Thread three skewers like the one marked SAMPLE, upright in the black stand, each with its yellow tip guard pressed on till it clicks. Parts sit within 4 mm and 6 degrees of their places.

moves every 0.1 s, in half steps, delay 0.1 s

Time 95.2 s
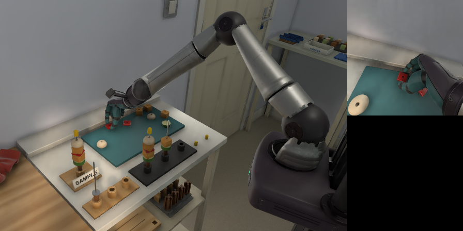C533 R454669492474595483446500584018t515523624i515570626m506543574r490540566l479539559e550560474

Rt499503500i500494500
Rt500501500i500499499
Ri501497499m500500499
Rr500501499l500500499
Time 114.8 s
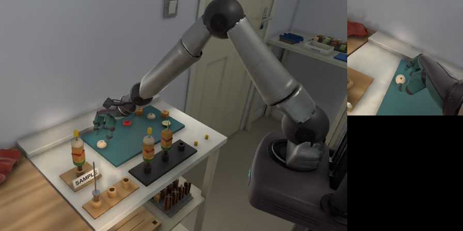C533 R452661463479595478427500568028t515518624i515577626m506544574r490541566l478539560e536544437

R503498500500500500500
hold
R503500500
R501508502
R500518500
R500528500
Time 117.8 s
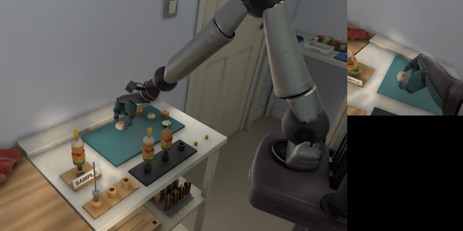C533 R472642459478595479430499571018t515523625i515568625m506545564r490542557l478541553e557526430

R612426487499504498500
R605440490
R596452492
R580466495
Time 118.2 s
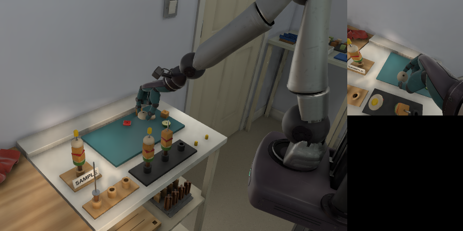C533 R491629457477595479431499573018t515523625i515568625m506545564r490542557l478541553e579517425

R566478496500502500500
R554488497
R549492497
R544496501
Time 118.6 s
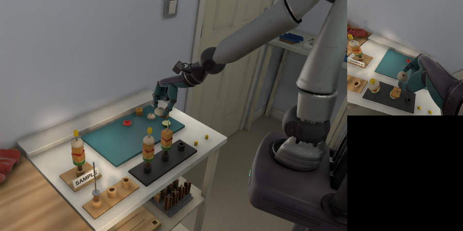C533 R503624456477595480432499573018t515523625i515568625m506545564r490542557l478541553e593515422

R541502500
R528504500e513500484
R516502500e504500489
hold
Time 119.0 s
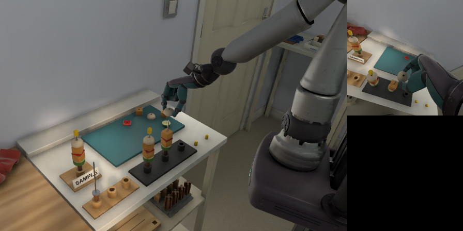C533 R510624456477595480432499573018t515523625i515568625m506545564r490542557l478541553e598514419

hold
hold
R501500492
R499500483
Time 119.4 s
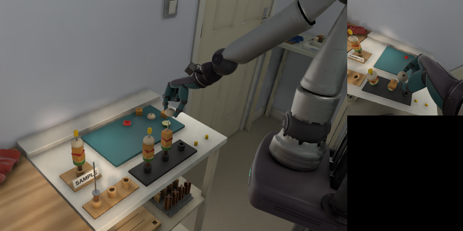C533 R510624456477595479432500573018t515523625i515568625m506545564r490542557l478541553e598514418

R497504477
R497506477
R497510484
R500514490
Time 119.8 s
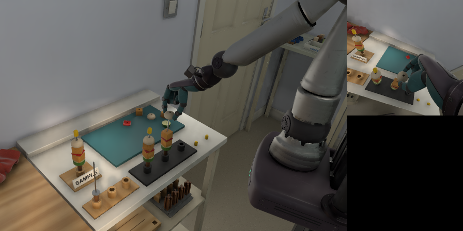C533 R510625452477595479432499573018t515523625i515568625m506545564r490542557l478541553e597514417

R500520497
R502526499
R500538500e463504524
R502548499
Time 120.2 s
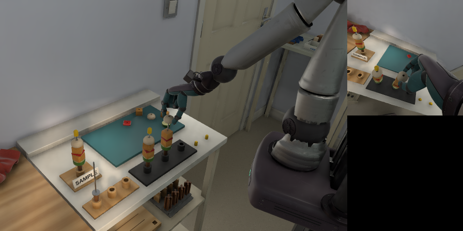C533 R510629451477595479432500573018t515523625i515568625m506545564r490542557l478541553e596514419

R502550499
R503544500t500506499i501494499
R504528502t500502500i500498500
R503516500t500499500i500501500
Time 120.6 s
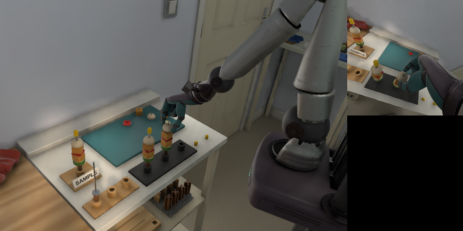C533 R509637451477595479432500573019t515523625i515569626m506545564r490542557l478541553e588515425

R503506500t500497500i500503500
Rt500495500i500505500
Rt500494500i500506500m500499504r500498503l500500502
Rt500497500m500500506r501497504
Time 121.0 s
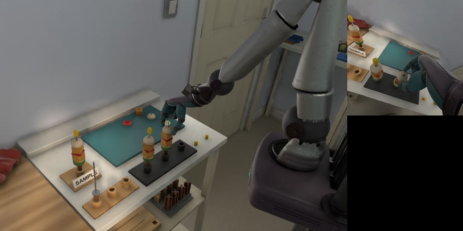C533 R510638451477595479432500573025t515519625i515573626m506545564r490542558l478541553e586516426

Rm500500506r500499506l501498505
R502500503m500500505r500500504
R513502513500502497500m500499504r500501503l500499504
R527508527502504496500r500500502l500500502
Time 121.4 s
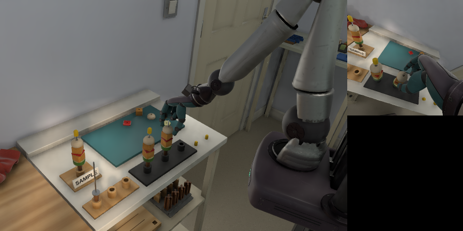C533 R510638451477595479432500573028t515517625i515576626m506544572r490540564l479539558e586516427

R547522542503508495500r500500502
R561538554505510493500t500507500i500494500m500500501
R574556561507512492500t500511500
R581568566508512491500t500505500i500494500
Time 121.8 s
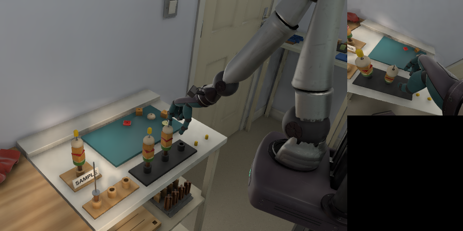C533 R518643459480596482435500576023t515521625i515573626m506543574r490540566l479539559e586516429

R584574566508512491500t500505500i500494500
R582578565507512489500t500503499i500495499
R576574560505512491500t501509498i501491498m500500498r500501498l500500499
R568566553507510492500t500503499i500496499m500500499r500501500l501500500
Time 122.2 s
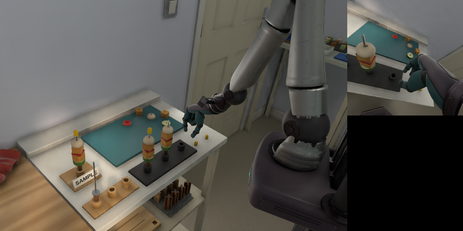C533 R533657471485598488442501581010t515529624i516564625m506543574r490540566l479539559e580522446

R552550540506508495500t500505499i500494499m500500498r500500499l500500499
R537534527505506496500t499497501i499503501m500500501r500500501l500500501
R520518512
R509508505r500500501
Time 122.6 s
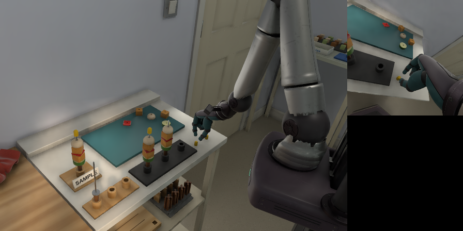C533 R540664477487599491445500583007t515531624i515563625m507543573r490541565l478539559e578527454

hold
Rt500499500
hold
R500500497
R496506495
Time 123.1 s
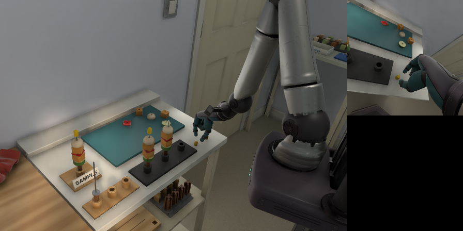C533 R541665478487599491445500584011t515528624i515565625m507543574r490540566l478539560e577528456

R492514493
R490524490502500499500
R490530490t500505500i500496500
R494526492
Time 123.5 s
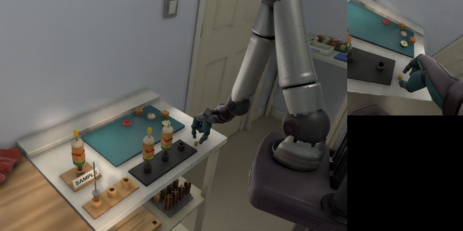C533 R539668476487599492445500584011t515528624i515565625m507543574r490540566l478539560e575530457

R498520497i500495500
Rt500504500i500495500
Rt500504500i501495500
Rt500499500
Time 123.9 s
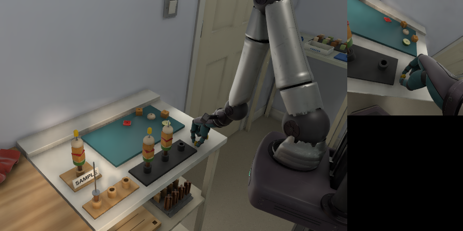C533 R539671476488599492445500584003t515534624i516559626m506543574r490540566l478539560e570533461

Rt501503499i501496499l500500499
Rt501508497i501492497m500500497r500500497l501500498
Rt501513496i501490496l501500497
Rm500500497r500500497
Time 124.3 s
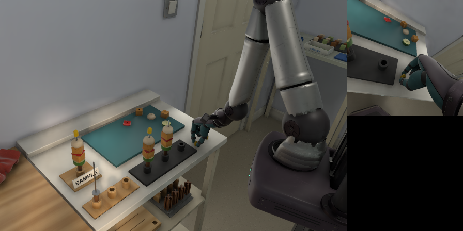C533 R539671476488599492445500584001t515534624i516557625m507543572r490540564l479539558e570533461

R502496499i502489497m500500497r500500497l501500497
R502490499m500500497r500500497
R502480499i502489496m500500497r500500497l500500498
R502468499m500500497r500500497l500500498
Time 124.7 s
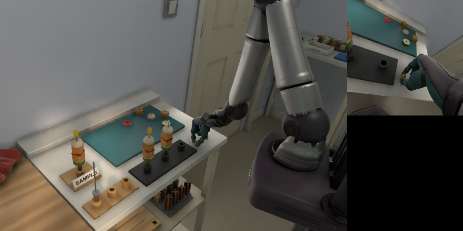C533 R539670476488599492445500584001t515535624i516557626m507544569r490540561l479539555e571533460

R492452493500498500500
R479434483500494500500t502511497m500500497r500501497l500501498
R461418470500488500500
R446404458500484500500t502510497i501492497m500501497
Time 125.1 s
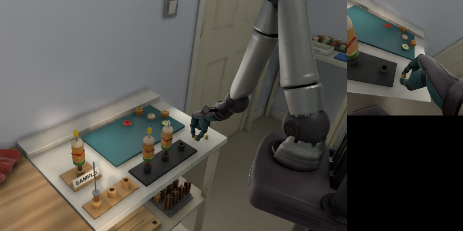C533 R536662474488599492444500583001t515535624i516557625m507544565r490541557l479540552e575527452

R437398450500482500500r499501499l500501499
R431396445500480500500i501491497
R436408449500482500500t502511497i502489497r500502499l500501499
R449428459500486500500i502489496
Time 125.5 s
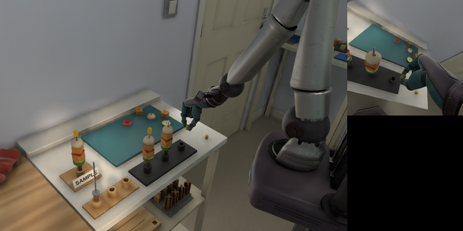C533 R526645466489599491435500576001t515535624i516558625m507545563r490542556l478541551e584517431

R461446467500488500500
R468456472497490500500t501510497
R470458475498490501500t501507498i501493498
R470458475498492501500t500506498i500495498m500500501r499500501l500500501e515498465
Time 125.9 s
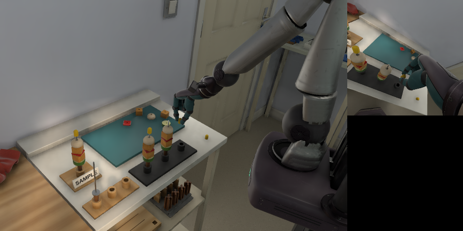C533 R518635460490599490430500571001t516535624i516557625m507545563r490543556l478541551e589515419

R470462475500492500500
R469460474500492500500t501506498m500500502r500499501l501500501
R468460472500492500500r500499501l501500501
R471466477500494500500
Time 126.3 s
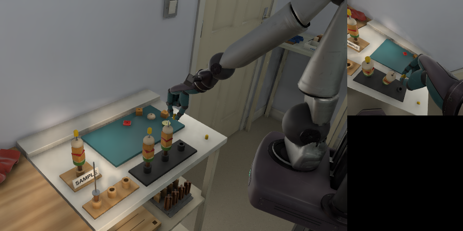C533 R513629456490599489426500568002t515535624i516558625m507545564r490542557l478541552e592514414

R475474479500494500500
R483482485
R493490491
hold
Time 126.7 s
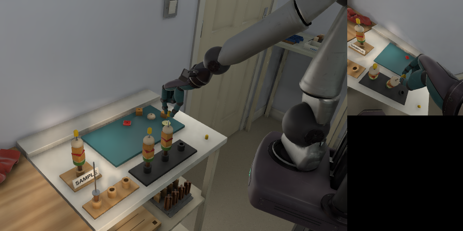C533 R509624453491599489424500565002t515535624i516558625m507545565r490542558l478541552e594514413

hold
hold
R502500496503500500500
R501502492504500502500i501493498
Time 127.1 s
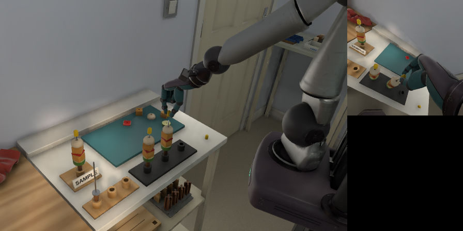C533 R509624452491599489424500565002t515535624i516558625m507545565r490542558l478541552e595514413

R503504488
R503506488502500503500
R504510492502500503500
R501514494
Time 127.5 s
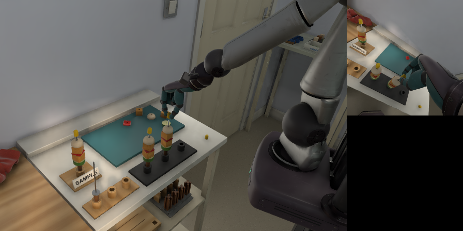C533 R509625451489599491424498565002t515535624i516558625m507545565r490542558l478541552e595514413

R500518497
R502518499
R503516500
R504514502
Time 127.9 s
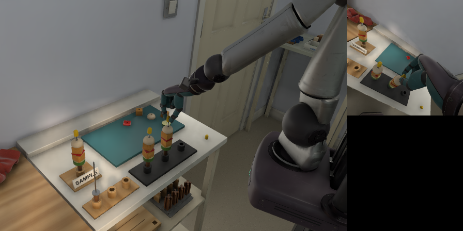C533 R509628450489599492424497565002t515535624i516558625m507545565r490542558l478541552e592514412

R501512502
R501508502
Rt500507498i501493498m500500499
Rt500508498i501492498r500501499l500500499
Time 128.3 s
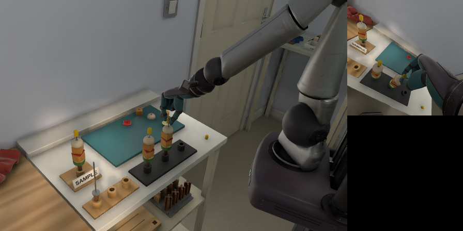C533 R509630450489599492424497565001t516535624i516557625m507545565r490542558l478541552e590514411

R503500500t501509497i502491497
R503496500t501510497i502489496m500500499r500501499
R501490502t501511497i502488496
R501486502t501509498i501491497r500500499
R501486502t501506498i501495498
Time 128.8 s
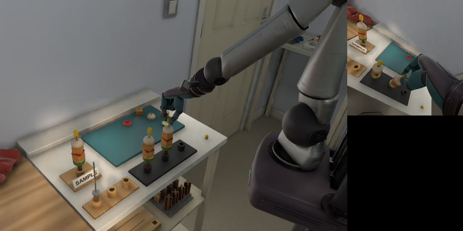C533 R509630450489599492424497565000t515535624i516556625m507545563r490543557l478541552e590514412

Rt501505499i500496499m500500501r500500501
Rl501500501
Rt501504499m500500502r500499502
Ri501494498
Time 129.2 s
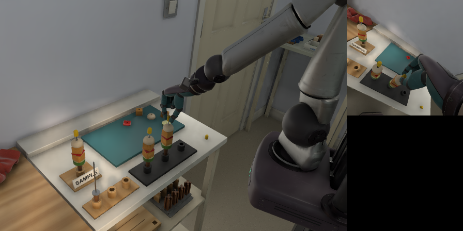C533 R509628450489599492424497565001t515535624i516558626m507545564r490543557l478541552e592514412

R502500499
R502504499t500507498i501493498
R503510500t500505499i501495499
R501510502t500502500i500498500
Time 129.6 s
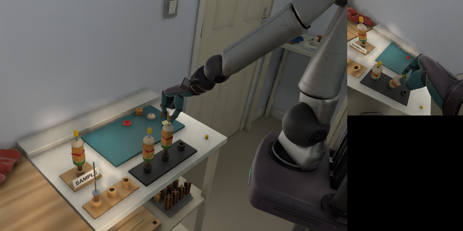C533 R509628450489599491424497565001t516535624i516557625m507545565r490542558l479541552e592514412

R501508502t500499500i500501500
Rt500497500i499503500
R500498497t500495500i499505500
R489486486497498502500t500493500i499508500m500499503r500499503l500498502
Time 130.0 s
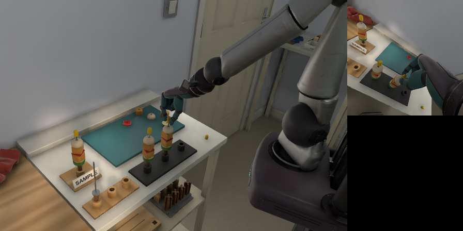C533 R509630450489599491424497565005t515532625i516559626m507545565r490542558l479541552e590514411

R473472470494496505500t500495500m500499505r500498504l501498503
R458464454489494506500t500498500m499501504r500498504l501498503
R447464440488492507500m499501503r500499503l500500504
R435472429485490507500m500500502r500500502
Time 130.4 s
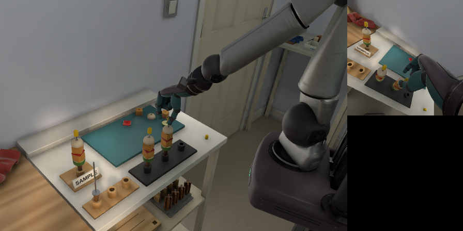C533 R505626446487598488423497564013t515527625i515566626m507544570r490540562l479539555e592514412

R426486421485490510500m500500502r500500502l500500503
R424510418482490509500m500500502r500500502
R421532417483490511500
R422556419483490511500r500501501
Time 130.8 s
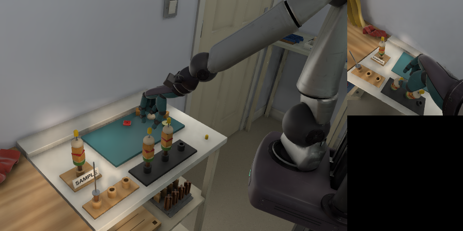C533 R492623433483596479420499559014t515527625i515567626m506544572r490540565l479539559e587515413

R423572420483490511500m500499501
R429586424485492510500
R434594430485492510500
R440596435488494507500m500500501
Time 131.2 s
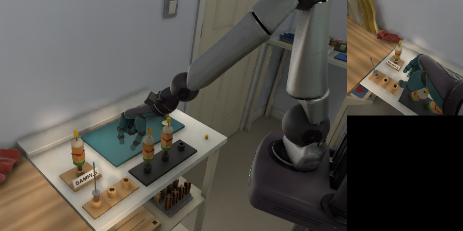C533 R479634418480593469416500555013t515527625i515567626m506543574r490540566l479539559e569519415

R447594440488494507500
R456586448492496506500
R466576458494496505500
R476558470495498504500
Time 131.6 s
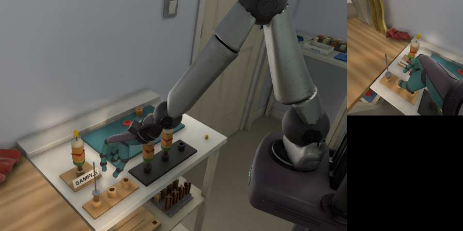C533 R468651407478590462414501552013t515527625i515567626m506543574r490540566l479539559e549529416

R485538481497498502500
R494520489
hold
hold
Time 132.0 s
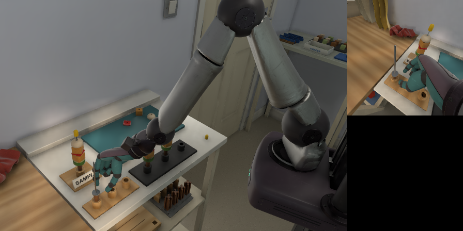C533 R465659403477589460414500550013t515527625i515567626m506543574r490540566l479539559e541535416

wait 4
R504498502
hold
hold
hold
R498502494498500501500
